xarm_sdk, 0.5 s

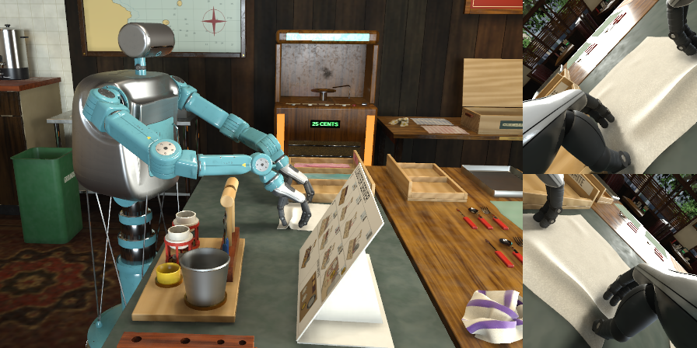R 671 -151 16, 0 1 -100, 96 28 1, 35, tips 15 22 124, 21 72 126, 4 72 125. L 636 38 15, 0 0 -100, -98 -18 0, 53, tips 15 -13 124, 21 -81 125, 4 -81 125. Base. Camera 1016 -1549 601, -29 91 -28, 95 31 1
right.set_servo_cartesian([671.1, -151.3, 16.1, 179.7, -0.3, 106.4])
right.set_gripper_position(309)
right.move_thumb(14.9, 21.8, 124.3)
right.move_index(21.5, 71.8, 125.7)
right.move_middle(4.3, 71.5, 125.4)
left.set_servo_cartesian([635.8, 38.4, 15.4, -180.0, 0.2, -79.5])
left.set_gripper_position(470)
left.move_thumb(14.8, -12.7, 124.1)
left.move_index(20.9, -80.8, 125.3)
left.move_middle(4.0, -80.8, 125.4)
base.move(0.0, 0.0, 0.0)

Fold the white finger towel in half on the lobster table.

right.set_servo_cartesian([672.3, -150.7, 10.8, 179.6, -0.3, 106.4])
right.set_gripper_position(288)
right.move_thumb(14.9, 24.0, 124.2)
right.move_index(21.4, 67.8, 124.7)
right.move_middle(4.2, 69.9, 125.1)
left.set_servo_cartesian([637.1, 38.8, 10.3, -179.7, 0.1, -79.5])
left.set_gripper_position(437)
left.move_thumb(15.6, -16.5, 124.0)
left.move_index(20.9, -77.4, 125.3)
left.move_middle(3.9, -77.7, 125.2)
